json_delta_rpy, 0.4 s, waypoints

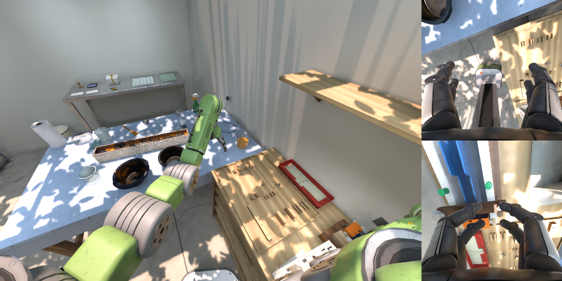R 204 -615 172, 0 0 -100, -25 97 0, 30, tips 19 -24 146, 18 21 146, -18 23 147, -18 -21 146. L 635 -37 293, 0 0 -100, 0 -100 0, 126, tips 18 74 147, 18 -74 147, -18 -74 147, -18 74 147. Base. Camera 116 -7 834, 73 -4 -68, -6 -100 0

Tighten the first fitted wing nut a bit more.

{"right": {"position": {"x": 27.1, "y": -75.6, "z": 0.6}, "rotation": {"roll": 0.0, "pitch": 0.1, "yaw": 27.2}, "grip": 0.26, "thumb": {"thumb_x": 0.0, "thumb_y": -0.3, "thumb_z": -0.1}, "index": {"index_x": 0.0, "index_y": 2.2, "index_z": 0.0}, "middle": {"middle_x": 0.0, "middle_y": 1.1, "middle_z": 0.0}, "ring": {"ring_x": 0.0, "ring_y": -3.2, "ring_z": 0.8}}, "left": {"position": {"x": 0.4, "y": -0.6, "z": -0.3}}, "base": {"forward": -0.1, "left": 0.0, "turn_left": 0.0}}
